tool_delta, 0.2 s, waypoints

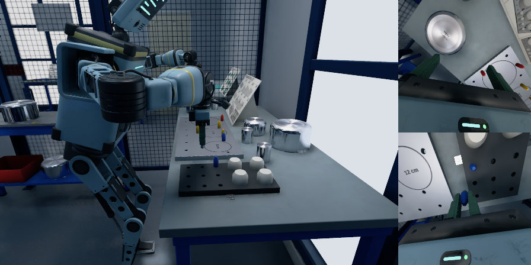R 7 295 726, 1 100 -1, 4 -1 -100, 16. L -29 218 1481, 13 99 11, 61 0 -79, 110. Base. Camera 406, 0 34 94, 100 1 0

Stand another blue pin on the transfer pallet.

R502446499500500500484 L500500500
